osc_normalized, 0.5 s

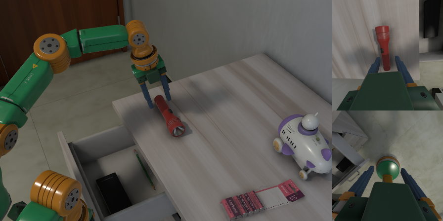R 327 37 254, 0 0 -100, 0 -100 0, 80. L 308 540 235, 19 12 -97, -76 -62 -22, 44. Camera 560 -192 902, -22 70 -67, 95 30 0

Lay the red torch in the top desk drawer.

[0.000, 0.000, 0.000, 0.000, 0.000, 0.000, -1.00, 0.020, 0.045, -0.007, 0.024, 0.010, -0.005, -0.09]
